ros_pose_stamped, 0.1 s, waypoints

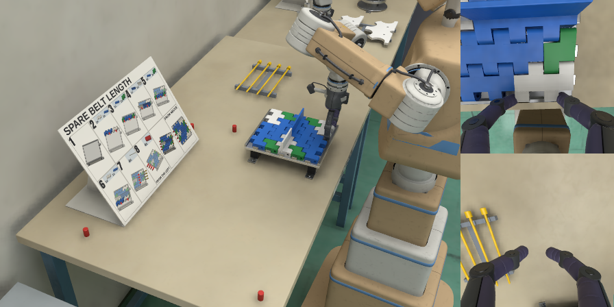R 441 -309 1002, 0 0 -100, -98 18 0, 24, tips 0 -21 146, 0 20 146. L 265 19 934, 0 0 -100, 7 -100 0, 52, tips 0 34 146, 0 -35 146. Base. Camera -63 1286 1830, 37 -70 -61, -88 -47 0
right_pose: {position: {x: 0.4407, y: -0.3092, z: 1.0019}, orientation: {x: 0.641, y: -0.767, z: -0.003, w: 0.000}}
right_gripper: {position: 0.0238}
right_thumb: {thumb_x: 0.0000, thumb_y: -0.0207, thumb_z: 0.1461}
right_index: {index_x: 0.0000, index_y: 0.0198, index_z: 0.1463}
left_pose: {position: {x: 0.2654, y: 0.0189, z: 0.9344}, orientation: {x: -0.999, y: -0.034, z: 0.001, w: 0.001}}
left_gripper: {position: 0.0520}
left_thumb: {thumb_x: 0.0000, thumb_y: 0.0341, thumb_z: 0.1455}
left_index: {index_x: 0.0000, index_y: -0.0346, index_z: 0.1461}
base: {forward: 0.0000, left: 0.0000, turn_left: 0.000}

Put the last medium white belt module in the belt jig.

right_pose: {position: {x: 0.4408, y: -0.3094, z: 1.0017}, orientation: {x: 0.640, y: -0.768, z: -0.004, w: -0.001}}
right_gripper: {position: 0.0233}
right_thumb: {thumb_x: 0.0000, thumb_y: -0.0205, thumb_z: 0.1463}
right_index: {index_x: 0.0000, index_y: 0.0201, index_z: 0.1464}
left_pose: {position: {x: 0.2662, y: 0.0193, z: 0.9297}, orientation: {x: -0.999, y: -0.039, z: 0.000, w: 0.001}}
left_gripper: {position: 0.0372}
left_thumb: {thumb_x: 0.0000, thumb_y: 0.0075, thumb_z: 0.1375}
left_index: {index_x: 0.0000, index_y: 0.0057, index_z: 0.1312}
base: {forward: 0.0001, left: -0.0003, turn_left: 0.000}
